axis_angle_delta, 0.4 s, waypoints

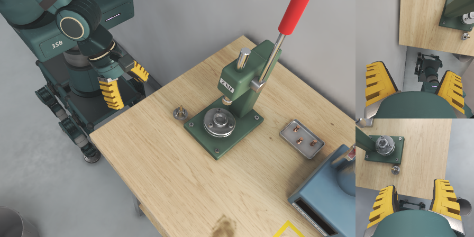R 563 -101 173, 47 18 -86, 28 -96 -5, 66. L 533 329 316, 0 0 -100, 0 -100 0, 87. Camera 918 -307 730, -35 38 -86, 66 75 6

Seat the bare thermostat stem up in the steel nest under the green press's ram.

right position: 1.7 10.0 -8.8; rotation: 0.22 -0.87 0.45 25.1; gripper: 6.5
left position: 0.0 0.0 0.0; gripper: 8.7
